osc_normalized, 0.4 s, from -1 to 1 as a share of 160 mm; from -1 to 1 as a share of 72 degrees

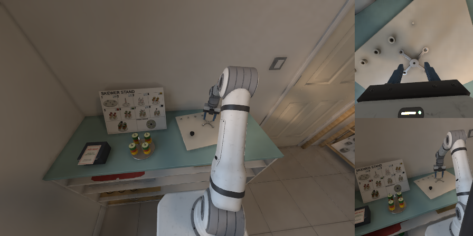R 623 -152 57, 0 0 -100, -34 -94 0, 56. Base. Camera 6 143 671, 72 -6 -69, -9 -100 0

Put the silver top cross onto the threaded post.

[-0.007, -0.007, -0.152, 0.000, 0.000, 0.000, 0.13, 0.000, 0.000, 0.000]
